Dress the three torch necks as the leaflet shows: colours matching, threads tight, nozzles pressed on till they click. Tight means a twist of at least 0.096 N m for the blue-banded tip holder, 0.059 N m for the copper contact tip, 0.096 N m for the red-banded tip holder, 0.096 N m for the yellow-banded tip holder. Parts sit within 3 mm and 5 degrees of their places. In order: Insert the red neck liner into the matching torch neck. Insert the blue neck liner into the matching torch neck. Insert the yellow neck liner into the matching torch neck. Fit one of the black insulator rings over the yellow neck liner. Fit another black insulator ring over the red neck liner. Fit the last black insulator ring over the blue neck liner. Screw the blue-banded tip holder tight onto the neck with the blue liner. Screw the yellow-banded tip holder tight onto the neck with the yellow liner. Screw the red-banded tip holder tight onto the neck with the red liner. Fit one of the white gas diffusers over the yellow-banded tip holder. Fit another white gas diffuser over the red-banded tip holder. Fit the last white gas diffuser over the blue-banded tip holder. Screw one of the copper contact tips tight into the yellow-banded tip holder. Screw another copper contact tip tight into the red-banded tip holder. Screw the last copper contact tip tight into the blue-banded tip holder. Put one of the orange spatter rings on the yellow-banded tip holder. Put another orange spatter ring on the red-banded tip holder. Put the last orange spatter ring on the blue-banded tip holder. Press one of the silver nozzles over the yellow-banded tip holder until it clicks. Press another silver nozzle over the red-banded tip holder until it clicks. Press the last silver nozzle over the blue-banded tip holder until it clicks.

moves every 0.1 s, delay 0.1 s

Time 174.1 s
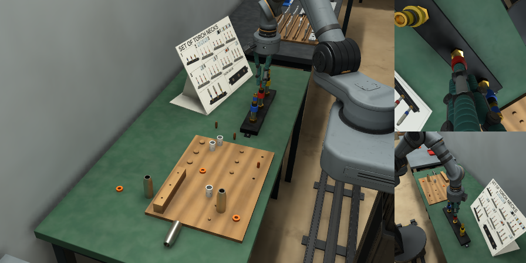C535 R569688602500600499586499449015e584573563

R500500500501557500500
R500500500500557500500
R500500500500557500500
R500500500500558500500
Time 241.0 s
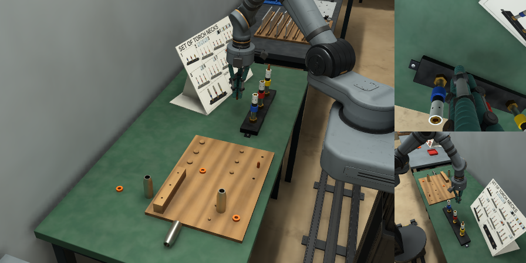C535 R549687589500600499419500559008e571570555

R547464530500469499500
R545470529499471499500
R534489522499478499500
R521507515500486500500
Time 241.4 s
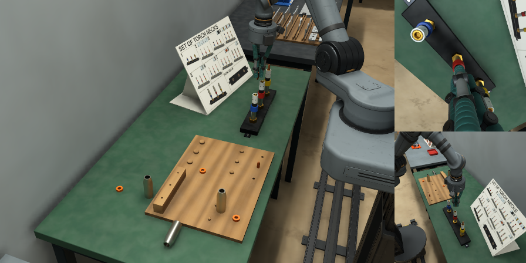C535 R567675600500600498402500522009e586566558

R509510507501493500500
hold
hold
hold
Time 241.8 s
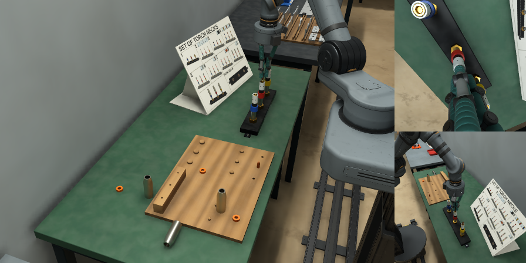C535 R569678602500600499401500515009e588567560

R500504500
R500507501
R500507500
R500505500
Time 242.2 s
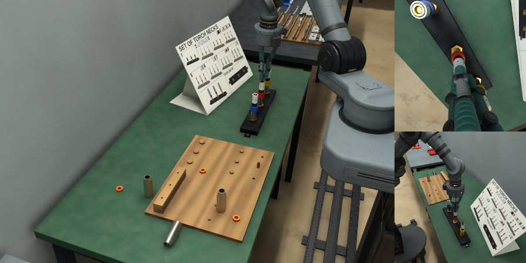C535 R569680602500600499401500516009e587568561

R500503500
hold
hold
R500501500
R500502500500504500500
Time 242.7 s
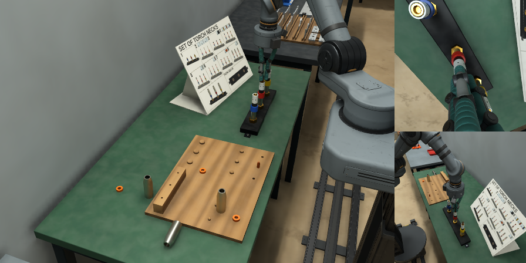C535 R569681602500600499401500516009e587569561

R500502500500524500500
R500502500500546500500
R500502500500556500500
R500502500499557500500
